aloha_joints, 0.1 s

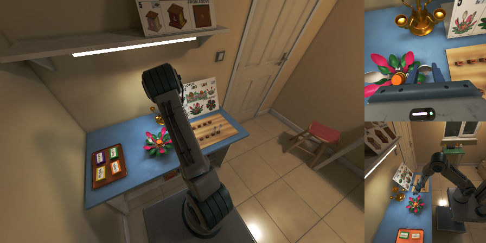R joints -9 41 -21 121 -51 -18 -128, 590 -67 924, 50 -2 -86, -3 -100 0, 34. Torso joints 615. Base. Camera -3 118 1627, 63 -29 -72, -41 -91 0
[-0.154, 0.724, -0.362, 2.114, -0.882, -0.320, -2.241, 0.31, 0.615, 0.000, 0.000, 0.000]

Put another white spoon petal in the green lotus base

[-0.147, 0.720, -0.209, 2.031, -0.945, -0.131, -2.112, 0.00, 0.615, 0.000, 0.000, 0.000]
